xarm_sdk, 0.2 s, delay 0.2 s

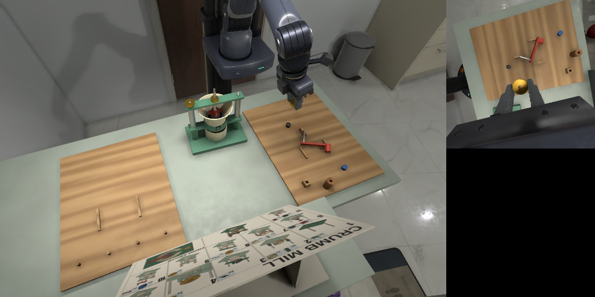R 607 -48 1050, -1 28 -96, 100 4 1, 29. Base. Camera 1036 -458 1582, -53 22 -82, 37 93 0
arm.set_servo_cartesian([607.0, -48.0, 1050.2, 179.6, -16.3, 92.6])
arm.set_gripper_position(224)
base.move(0.0, 0.0, 0.0)

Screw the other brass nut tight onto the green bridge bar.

arm.set_servo_cartesian([574.7, -83.6, 1071.5, 179.9, -16.3, 105.0])
arm.set_gripper_position(179)
base.move(0.1, 0.1, 0.0)
